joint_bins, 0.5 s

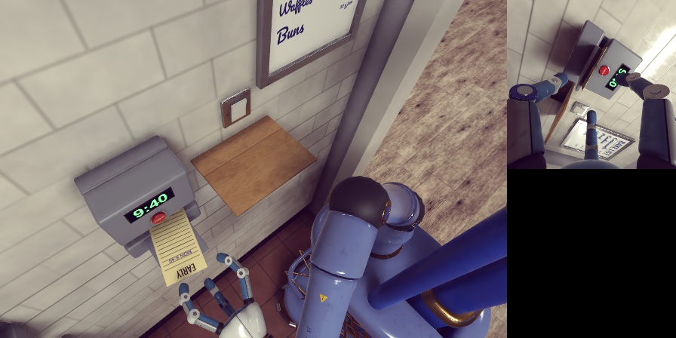R joints -75 39 39 95 -99 115 129, 203 488 12, 100 4 -2, 2 0 100, 81, tips 0 -48 147, 42 24 147, -42 24 147. Torso joints 516. Camera 37 509 600, 43 -36 -83, -63 -78 1

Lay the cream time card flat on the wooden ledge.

89 147 74 75 151 128 114 106 128 134 128 123 125 128 132 126 128 128
